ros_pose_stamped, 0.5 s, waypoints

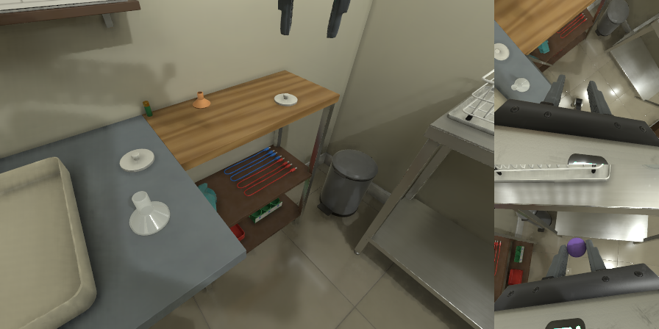R 482 -589 119, 53 -21 -82, -36 -93 0, 34. L 433 30 333, 37 1 -93, 2 -100 0, 42. Base. Head 15 43. Camera 122 21 393, 70 19 -68, 26 -97 0
right_pose: {position: {x: 0.4816, y: -0.5891, z: 0.1185}, orientation: {x: 0.938, y: -0.177, z: 0.294, w: 0.055}}
right_gripper: {position: 0.0336}
left_pose: {position: {x: 0.4332, y: 0.0298, z: 0.3332}, orientation: {x: -0.982, y: -0.010, z: -0.190, w: 0.002}}
left_gripper: {position: 0.0421}
base: {forward: 0.0000, left: 0.0000, turn_left: 0.000}
head: {pan: 0.260, tilt: 0.752}

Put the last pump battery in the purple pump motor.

right_pose: {position: {x: 0.4817, y: -0.5877, z: 0.1193}, orientation: {x: 0.938, y: -0.177, z: 0.295, w: 0.055}}
right_gripper: {position: 0.0239}
left_pose: {position: {x: 0.4317, y: 0.0312, z: 0.3340}, orientation: {x: -0.982, y: -0.010, z: -0.191, w: 0.002}}
base: {forward: 0.0104, left: -0.0001, turn_left: -0.019}
